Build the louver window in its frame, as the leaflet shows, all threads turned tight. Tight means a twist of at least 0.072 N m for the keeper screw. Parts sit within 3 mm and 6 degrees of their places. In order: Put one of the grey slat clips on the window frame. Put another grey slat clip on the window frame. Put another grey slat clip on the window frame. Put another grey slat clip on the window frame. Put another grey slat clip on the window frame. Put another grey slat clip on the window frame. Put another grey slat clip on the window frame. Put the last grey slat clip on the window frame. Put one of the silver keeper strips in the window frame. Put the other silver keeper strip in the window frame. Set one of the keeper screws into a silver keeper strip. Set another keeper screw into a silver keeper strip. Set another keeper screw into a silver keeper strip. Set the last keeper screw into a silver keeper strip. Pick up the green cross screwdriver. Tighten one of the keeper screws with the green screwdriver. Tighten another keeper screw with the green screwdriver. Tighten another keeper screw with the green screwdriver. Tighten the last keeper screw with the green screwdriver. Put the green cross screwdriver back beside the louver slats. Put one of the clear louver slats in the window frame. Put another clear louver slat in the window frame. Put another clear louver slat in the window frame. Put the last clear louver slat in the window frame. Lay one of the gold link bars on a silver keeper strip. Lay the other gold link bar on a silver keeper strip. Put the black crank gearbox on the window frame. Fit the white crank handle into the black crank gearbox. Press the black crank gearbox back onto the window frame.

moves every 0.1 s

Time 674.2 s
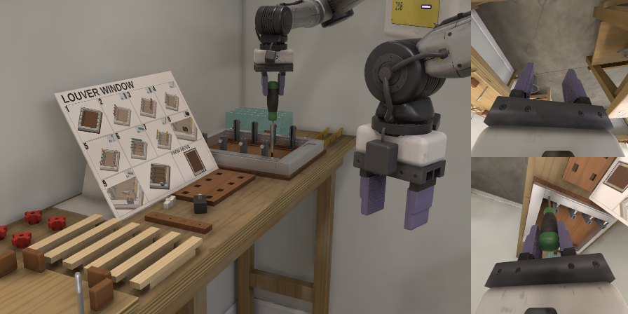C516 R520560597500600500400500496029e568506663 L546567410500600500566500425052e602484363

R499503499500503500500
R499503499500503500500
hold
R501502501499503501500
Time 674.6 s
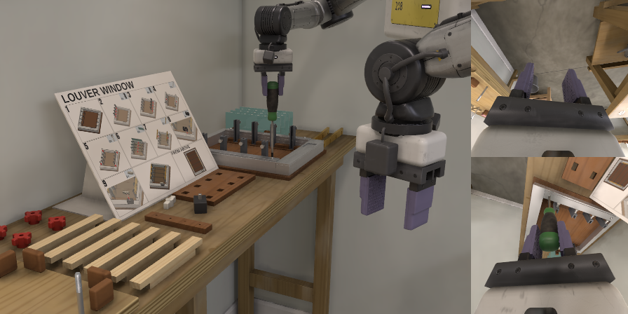C516 R520560596500600500400500498029e567507662 L546567410500600499566500425052e602484363

hold
hold
R500502498501501500500
hold
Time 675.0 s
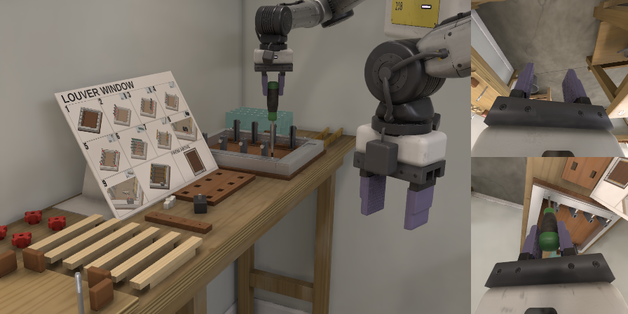C516 R520560596500600500400500500029e568506663 L546567410500600499566500425052e602484363

hold
hold
R499503501499503500500
R499503499500505500500
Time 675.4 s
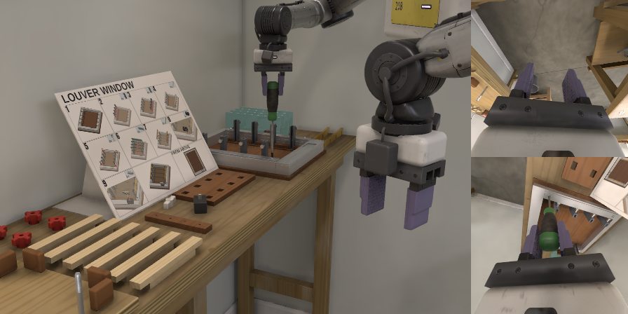C516 R520560597501600500400501502029e568507662 L546567410500600499566500425052e602484363

R501503499500505501500
R501503499500506501500
R499502501499506500500
R499502499500506500500
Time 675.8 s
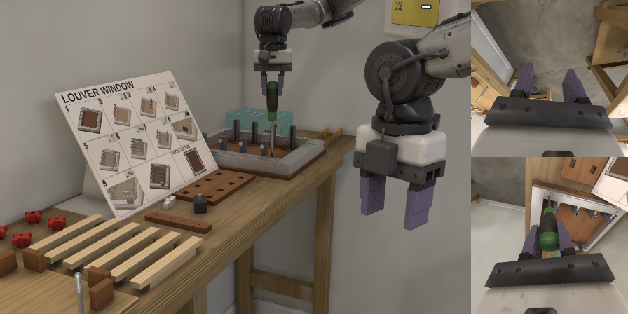C516 R520560597500600500400500508029e568507662 L546567410500600499566500425052e602484363

R501503499500505501500
hold
R499502501499502500500
R499502499500503500500
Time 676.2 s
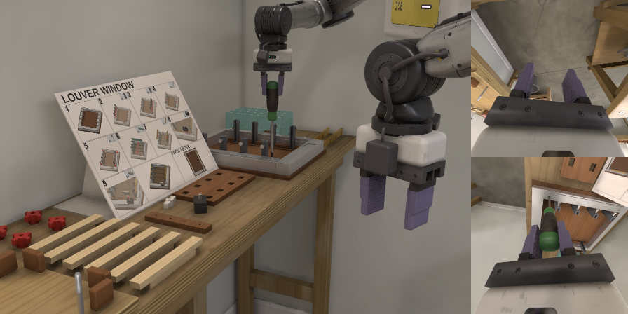C516 R520560597501600499401501513029e568507662 L546567410500600499566500425052e602484363

hold
R501503499500503501500
R501503501499504501500
R499503499500505500500
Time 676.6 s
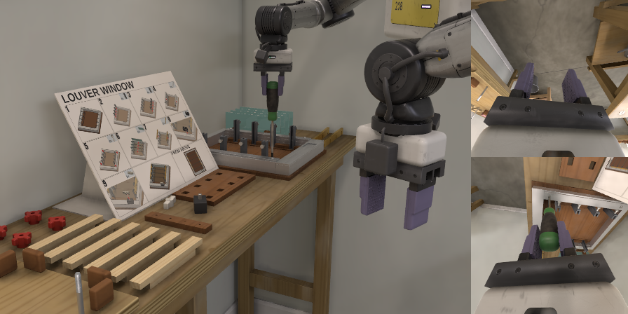C516 R520560597500600499401500517029e568507663 L546567410500600499566500425052e602484363

R499502499500506500500
R499503499500506500500
R501503501499506501500
R501502499500506501500
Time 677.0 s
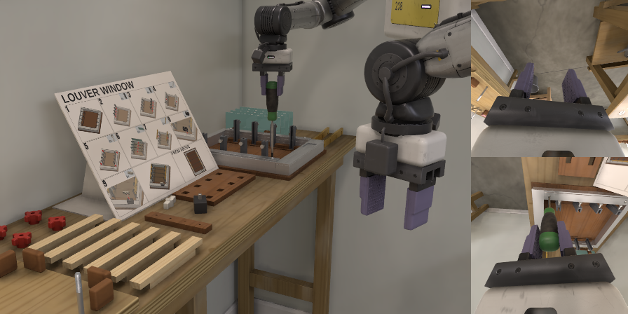C516 R520560597500600499403500524029e568507662 L546567410500600499566500425052e602484363

hold
R499502499500502500500
hold
hold
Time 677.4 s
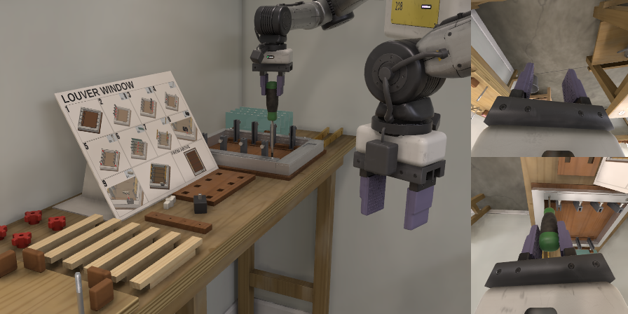C516 R520560597501600500403501526029e568508662 L546567410500600499566500425052e602484363

hold
hold
hold
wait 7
R501499499500498501500
